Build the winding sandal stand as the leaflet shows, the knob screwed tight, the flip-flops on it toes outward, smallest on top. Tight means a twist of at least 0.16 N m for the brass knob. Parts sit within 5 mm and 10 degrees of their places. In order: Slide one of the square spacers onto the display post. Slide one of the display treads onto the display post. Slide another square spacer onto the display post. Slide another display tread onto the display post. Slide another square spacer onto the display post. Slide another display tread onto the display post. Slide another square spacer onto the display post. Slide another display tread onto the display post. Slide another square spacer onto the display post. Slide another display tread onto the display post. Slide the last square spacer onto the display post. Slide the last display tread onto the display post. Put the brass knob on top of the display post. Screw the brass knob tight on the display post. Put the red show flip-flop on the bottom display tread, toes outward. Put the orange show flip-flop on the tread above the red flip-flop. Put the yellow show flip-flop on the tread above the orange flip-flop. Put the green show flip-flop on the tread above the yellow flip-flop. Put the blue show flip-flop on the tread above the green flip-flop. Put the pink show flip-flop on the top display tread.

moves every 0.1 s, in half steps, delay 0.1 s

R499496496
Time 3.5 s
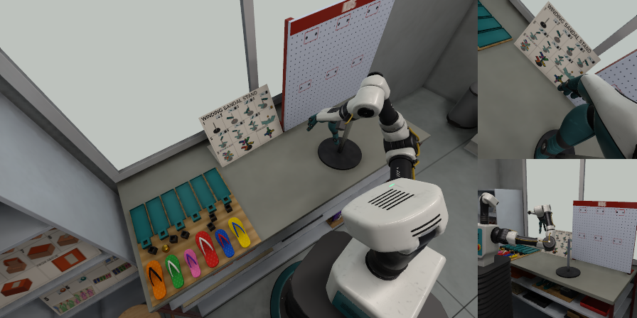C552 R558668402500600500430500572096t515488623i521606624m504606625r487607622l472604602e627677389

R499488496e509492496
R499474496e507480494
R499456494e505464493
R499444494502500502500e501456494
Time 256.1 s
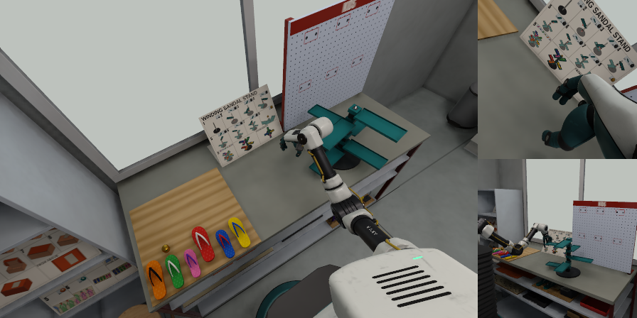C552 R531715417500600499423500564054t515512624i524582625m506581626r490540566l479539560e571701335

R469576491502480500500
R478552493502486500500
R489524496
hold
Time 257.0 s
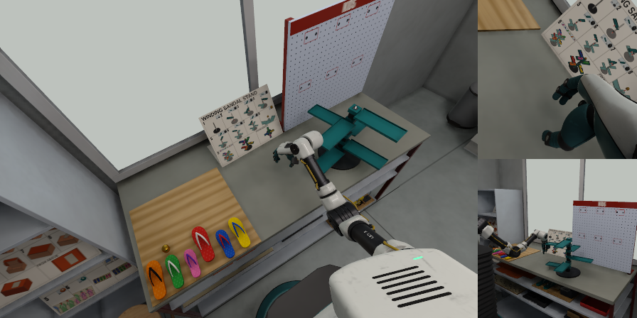C552 R525728416500600500417500556054t515512624i524582625m506581626r490540566l479539560e567704332

B500507531
B501510541
B501512550
B500514558
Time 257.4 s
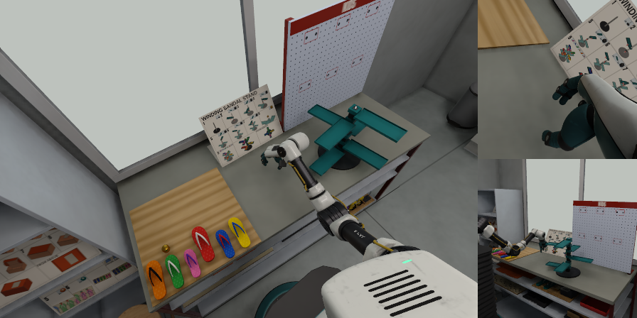C552 R508728412500600500412500548054t515512624i524582625m506581626r490540566l479539560e557704333

B500515565
B500517570
B500518575
B500519578
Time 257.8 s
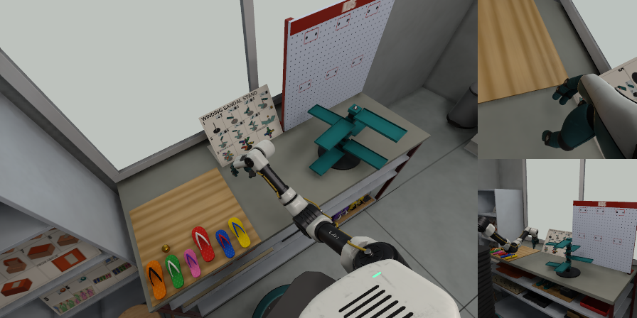C552 R471728399500600500405500531054t515512624i524582625m506581626r490540566l479539560e535704331

B500519579
B500518578
B501518576
B501517573
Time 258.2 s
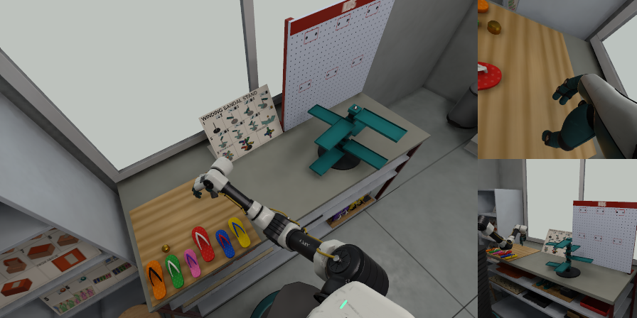C552 R429728374500600500400501507054t515512624i524582625m506581626r490540566l479539560e508704323

B500516568
B500515562
B500513554
B500511546
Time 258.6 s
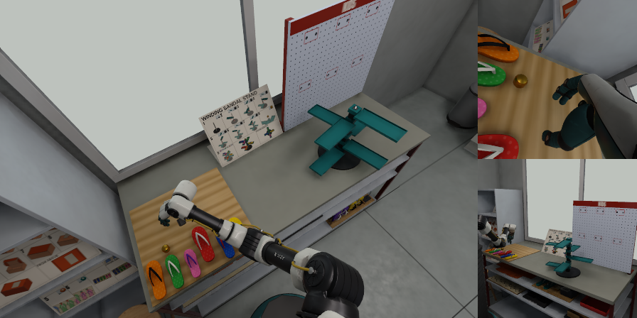C552 R399728344500600500401500486054t515512624i524582625m506581626r490540566l479539560e487704311

B500509536
B501506526
B501503515
hold
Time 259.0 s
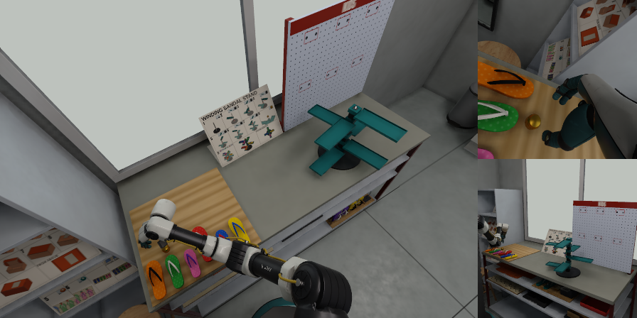C552 R385728325500600500403500475054t515512624i524582625m506581626r490540566l479539560e476704302

hold
hold
hold
hold
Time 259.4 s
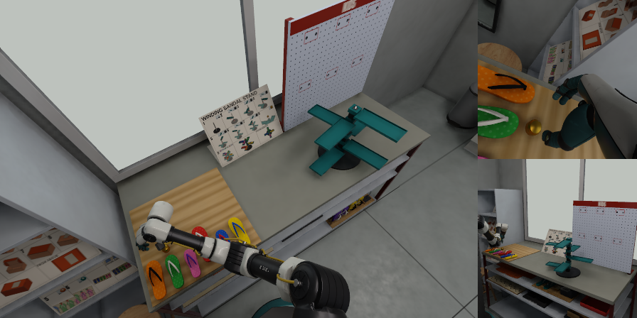C552 R384728324500600500403500474054t515512624i524582625m506581626r490540566l479539560e475704301

hold
hold
R506522501t500502500i500498500m500497500
R509550504500502500500t501505500m500497499l500500499
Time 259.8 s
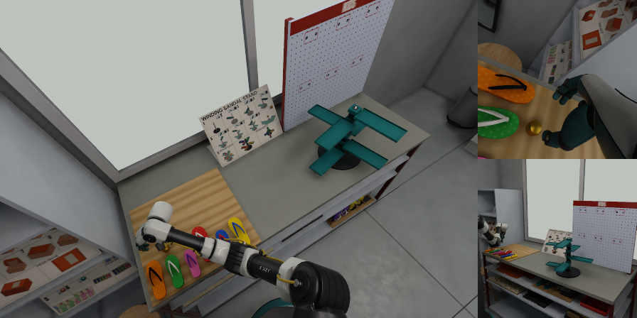C552 R384728324500600500403500474054t515512624i524582625m506581626r490540566l479539560e476705301

R513574505t501515498i499493499m500493498r500500498l500501498
R512576506t500505500i500497500m500497500r499500500l500501500
R509566502t500497500i500499500m500501500r500500501l500500501
R504544499i500502501m500503501r500500501
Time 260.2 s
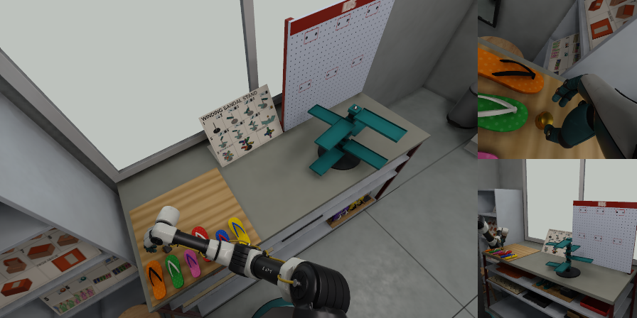C552 R387744326501600500403501475040t515521624i523577625m506576625r490540565l479539559e480708300

R502522498
Ri500501500
R502496500
hold
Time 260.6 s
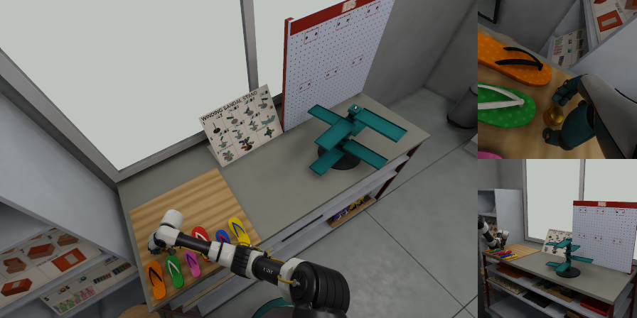C552 R387749326500600500403500475048t515515624i523578625m506578625r490540566l479539560e480709300

hold
hold
hold
R500496498
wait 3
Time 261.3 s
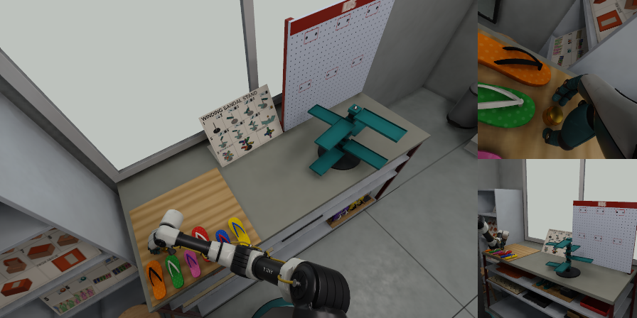C552 R386749326500600500403500475048t515515624i524579625m506578625r490540566l479539560e480709300

Rt500505500i500495500m500495500
hold
Rt500505500i500495500m500495500
Rt500504500i500495500m500495500
Rt500503500i500495500m500495500
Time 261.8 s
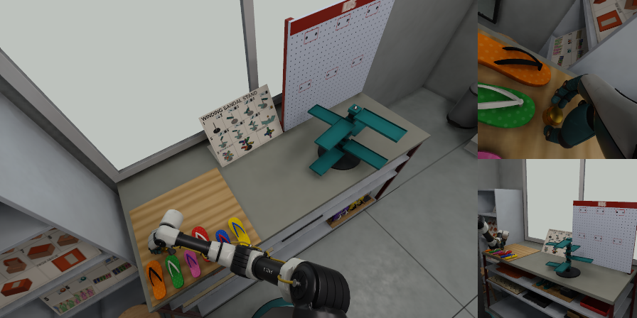C552 R386749326500600500403500475036t515521624i524572625m506572625r490540566l479539560e480709300

Rt500503500i500495500m500495500
Rt500503500i500495500m500495500
Rt500504500i500495500m500495500
Rt500499500i500495500m500500499
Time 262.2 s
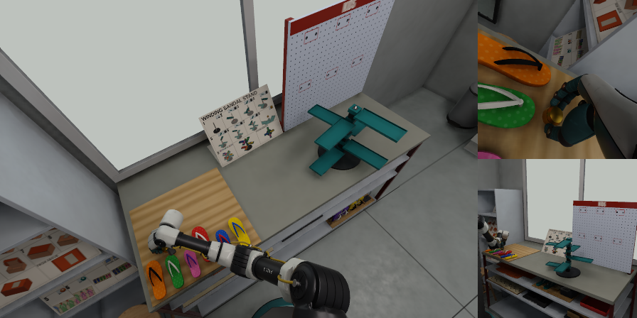C552 R386749326500600500403500475028t515523624i524567626m506567626r490540566l479539560e480709300

Rt500504499i500498499m500498499l500500499
Rt500511498i499496499m500495498r500500497l500500498
Rt501513497i499496498m500494498l501500497
Rt501510498i499496499m500495499r500500497
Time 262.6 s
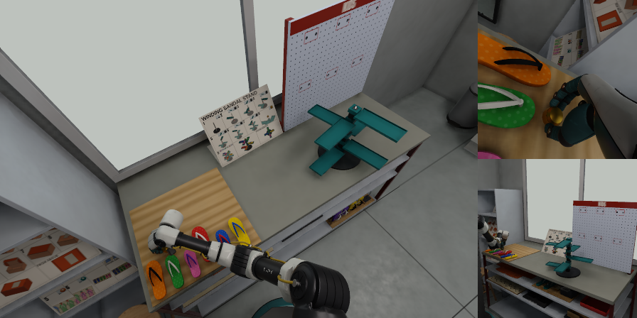C552 R386749326500600500403500475027t515524624i524566625m506566625r490540564l479539558e480709300

Rt501511497i499495498m500495498r500500497l501501497
Rt501511498r500500497
Rm500494498r500500497l500500498
Rr500500497l500500498
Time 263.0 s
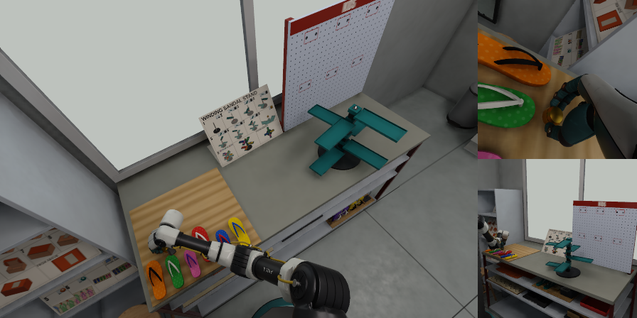C552 R386749326500600500403500475027t516525624i523566625m506566625r490540561l479540555e480709300

R502484498t501512497l500501498
R500462498i500494499r500501497l500501498
R500440500t501513497l500501498
R502424500i499494499
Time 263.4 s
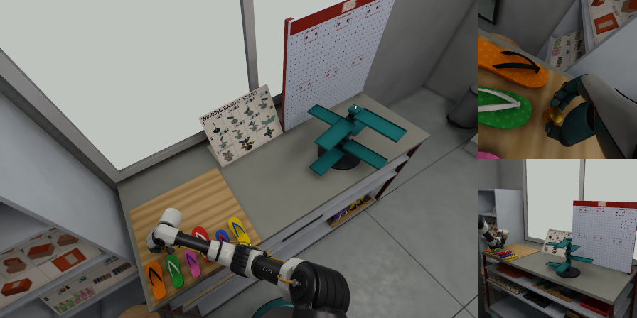C552 R386742326500600500403500475026t516525624i524566625m506567625r490541557l478541552e480708301

R505412503500488500500t500514496i499493498m500493497r499501499l500501499
R507404513500470500500t501516496i498492498m500492497
R509402523500458500500t501517496i499491498m500491497r500501499
R514404526500452500500r500502499
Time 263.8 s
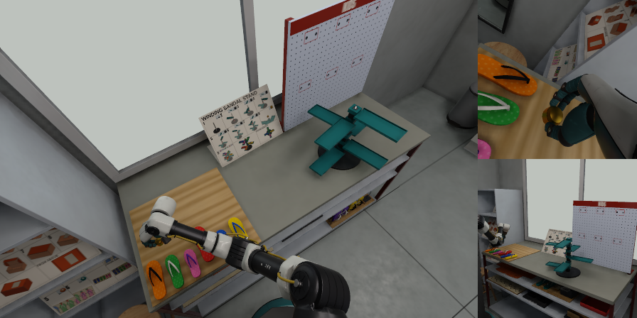C552 R387726328500600500408500462026t516525624i524566625m506566625r490542556l478542551e477703305

R516408525498448500500
R516410527498448500500
R514414526500450500500
R512418526500454500500
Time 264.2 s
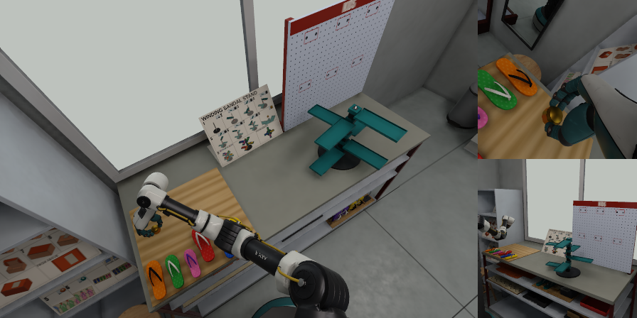C552 R390708334500600500428500431026t516525624i524565625m506566625r490543556l478542551e470689315

R511432520500462498500
R509448514500472498500
R508466506500482500500
hold
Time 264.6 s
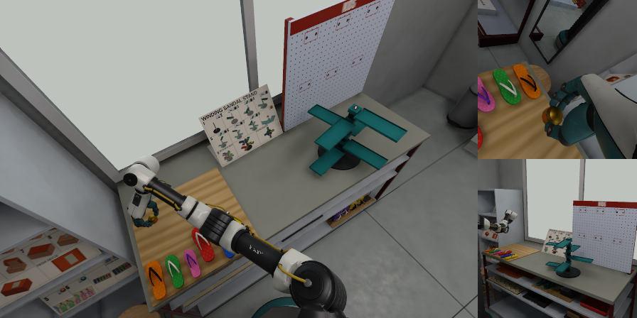C552 R392695339500600500449500414026t516525624i524565625m506566625r490543556l478542551e462671317

hold
hold
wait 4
R503496495
hold
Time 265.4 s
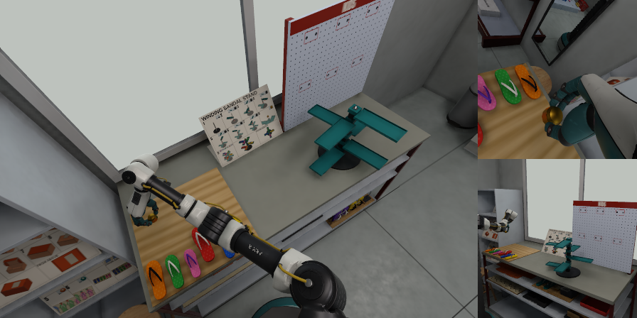C552 R392695339500600500449500414026t516525624i524565625m506566625r490543556l478542551e461670317

hold
hold
R503490495
R503478495e498478498
R503464495e499458496
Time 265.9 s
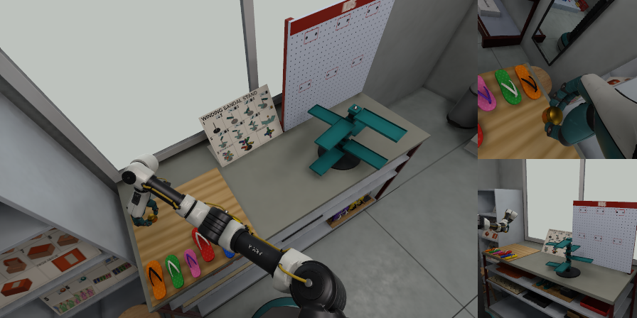C552 R392694339500600500449500414026t516525624i524565625m506566625r490543556l478542551e461671317

R503450495e499442496
R503444495e499438496
R503446495e497440497
R503454497e500444498
